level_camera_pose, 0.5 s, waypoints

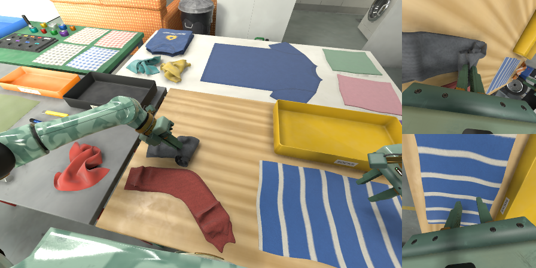R 421 424 156, 0 100 0, -14 0 99, 33. L -83 506 344, 64 77 -6, 77 -64 -8, 7. Base. Head 10 52. Camera 1406, 0 79 62, 100 0 0
R605606289500600500486500599033 L479626336564577494577436492007 B500500500 E500500

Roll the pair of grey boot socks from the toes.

L477630336570571496571430496008
